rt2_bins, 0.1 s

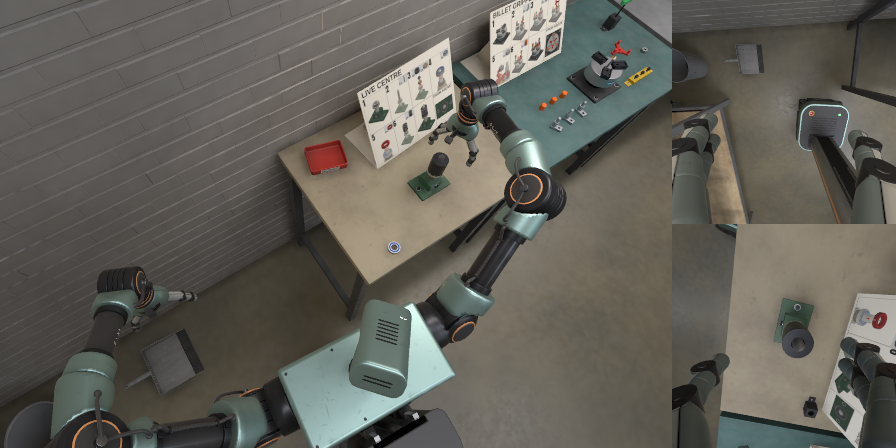R 491 -557 254, -2 0 -100, 92 38 -1, 113, tips 0 -65 146, 12 64 147, -12 64 147. L 411 361 229, 0 0 -100, 0 -100 0, 126, tips 0 75 145, 12 -74 147, -12 -74 147. Base. Camera 39 107 1248, 35 -22 -91, -45 -89 4

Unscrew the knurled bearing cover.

0 134 127 125 128 128 110 66 128 131 128 128 124 128 128 124 128 128 128 128 128 128 128 0 128 128 128 128 128 128 128 128 128 128 128 128
